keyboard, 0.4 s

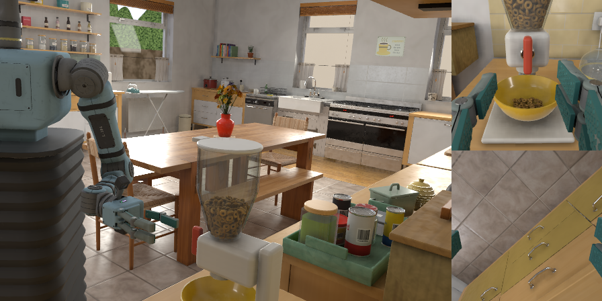R -749 292 579, 0 100 0, 100 0 8, 120. L -121 351 823, 81 1 -59, -59 0 -81, 60. Camera 518, 1 21 98, 100 -6 0

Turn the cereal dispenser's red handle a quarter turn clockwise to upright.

L> a2 w1
